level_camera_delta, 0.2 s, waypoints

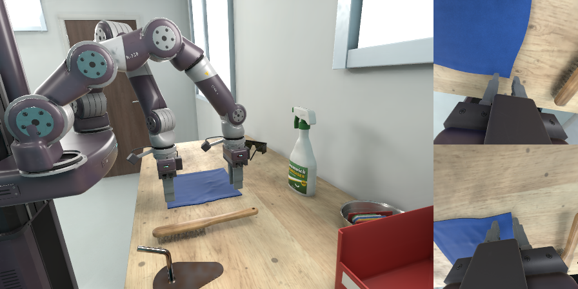R 43 332 679, 1 100 0, 27 0 -96, 31. L -162 331 621, -1 100 0, 28 0 -96, 31. Camera 1274, -2 28 96, 100 6 0

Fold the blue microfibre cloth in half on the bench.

R501503500 L501502501
